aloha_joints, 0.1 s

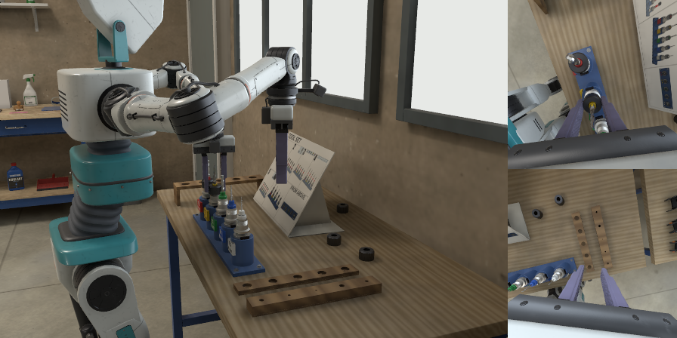R joints 119 84 -100 115 -79 106 -118, 350 -411 293, 0 0 -100, -50 -87 0, 40. L joints 101 21 -108 112 94 -73 162, 368 46 147, 0 0 -100, 96 -30 0, 42. Torso joints 399. Base. Camera -201 -1365 580, 44 87 -24, 89 -45 -1
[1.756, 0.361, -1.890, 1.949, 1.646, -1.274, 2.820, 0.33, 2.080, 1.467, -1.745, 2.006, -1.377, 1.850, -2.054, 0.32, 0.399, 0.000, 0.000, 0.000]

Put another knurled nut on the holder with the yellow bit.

[1.751, 0.362, -1.887, 1.948, 1.641, -1.277, 2.724, 0.25, 2.080, 1.467, -1.745, 2.005, -1.377, 1.850, -2.055, 0.32, 0.399, 0.000, 0.000, 0.000]
